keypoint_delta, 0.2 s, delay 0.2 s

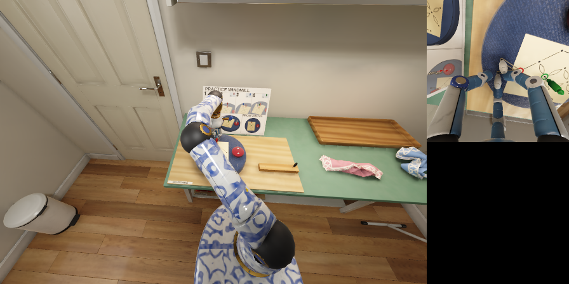R 7 645 595, 0 100 1, -34 0 -94, 23, tips 0 -20 147, 17 9 146, -17 10 146. Base. Head 0 50. Camera 1539, 0 77 64, 100 0 0

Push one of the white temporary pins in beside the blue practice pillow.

R500500500495500486505500514t500508499i493496500m507496500 B500500500 E499500
